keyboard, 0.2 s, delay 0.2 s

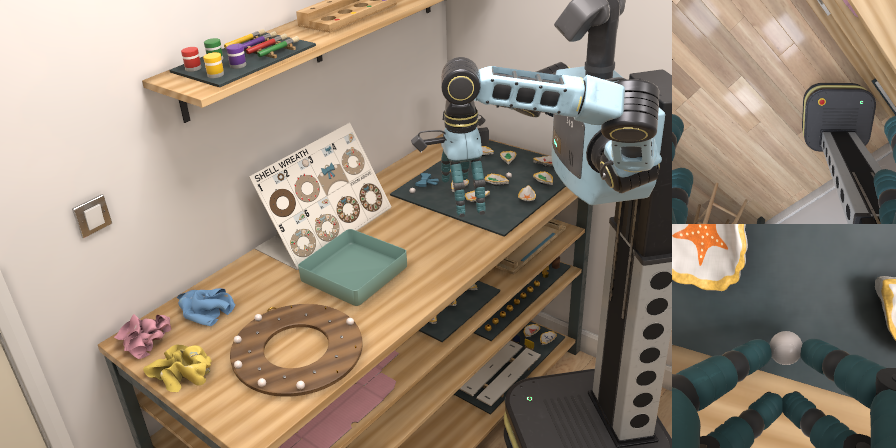R 294 1186 2363, -12 99 6, -38 1 -92, 16, tips 19 -15 131, 19 17 131, -19 6 131, -19 -8 131. L 167 717 1237, 0 100 0, -9 0 100, 112, tips 19 66 131, 19 -66 131, -19 -66 131, -19 66 131. Base. Camera 1242, -5 53 85, 99 10 0

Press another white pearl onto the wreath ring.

R> a23 r10 s37 q1 x15
